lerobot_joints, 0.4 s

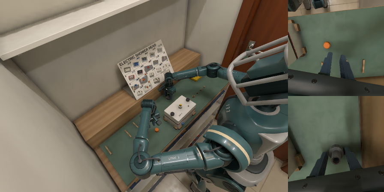R joints 80 10 -93 55 -95 80 -46, 572 -64 38, 0 0 -100, 100 4 0, 45. L joints 89 59 -89 110 -91 90 -148, 431 262 144, 0 0 -100, 33 95 0, 20. Torso joints 380. Base. Camera 48 534 936, 56 -38 -74, -66 -74 -13
{"right_j1.pos": 79.8, "right_j2.pos": 10.0, "right_j3.pos": -93.4, "right_j4.pos": 55.2, "right_j5.pos": -95.0, "right_j6.pos": 80.1, "right_j7.pos": -46.2, "right_grip.pos": 41, "left_j1.pos": 89.0, "left_j2.pos": 58.8, "left_j3.pos": -89.5, "left_j4.pos": 110.1, "left_j5.pos": -90.5, "left_j6.pos": 89.7, "left_j7.pos": -147.8, "left_grip.pos": 19, "t1.pos": 380.4, "forward.pos": 0.0, "left.pos": 0.0, "turn_left.pos": 0.0}

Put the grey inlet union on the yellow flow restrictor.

{"right_j1.pos": 78.9, "right_j2.pos": 9.7, "right_j3.pos": -93.7, "right_j4.pos": 54.4, "right_j5.pos": -95.5, "right_j6.pos": 79.1, "right_j7.pos": -46.5, "right_grip.pos": 41, "left_j1.pos": 89.0, "left_j2.pos": 58.8, "left_j3.pos": -89.5, "left_j4.pos": 110.1, "left_j5.pos": -90.5, "left_j6.pos": 89.7, "left_j7.pos": -147.8, "left_grip.pos": 19, "t1.pos": 380.4, "forward.pos": -0.1, "left.pos": 0.1, "turn_left.pos": 0.0}
